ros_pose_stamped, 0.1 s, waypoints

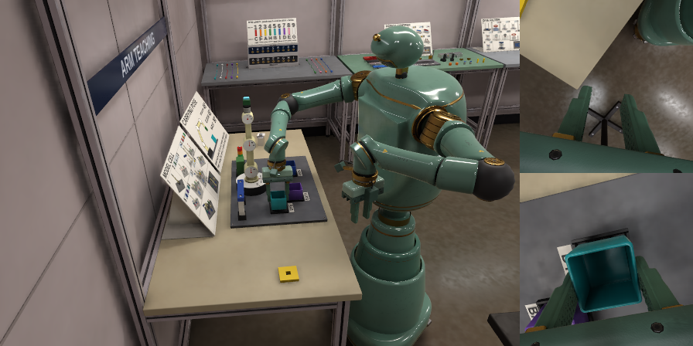R 474 -67 910, 4 16 -99, 98 -19 1, 58. L 333 305 1049, -1 0 -100, -98 -21 1, 33. Base. Camera 813 1120 1727, -19 -85 -50, -97 25 -5
right_pose: {position: {x: 0.4743, y: -0.0669, z: 0.9096}, orientation: {x: -0.768, y: -0.635, z: -0.065, w: 0.048}}
right_gripper: {position: 0.0575}
left_pose: {position: {x: 0.3329, y: 0.3049, z: 1.0493}, orientation: {x: 0.779, y: -0.627, z: -0.003, w: 0.003}}
left_gripper: {position: 0.0325}
base: {forward: 0.0000, left: 0.0000, turn_left: 0.000}

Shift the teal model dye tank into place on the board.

right_pose: {position: {x: 0.4746, y: -0.0664, z: 0.8971}, orientation: {x: -0.771, y: -0.632, z: -0.061, w: 0.047}}
right_gripper: {position: 0.0486}
left_pose: {position: {x: 0.3334, y: 0.3044, z: 1.0495}, orientation: {x: 0.779, y: -0.627, z: 0.002, w: 0.008}}
left_gripper: {position: 0.0335}
base: {forward: -0.0002, left: -0.0002, turn_left: 0.000}
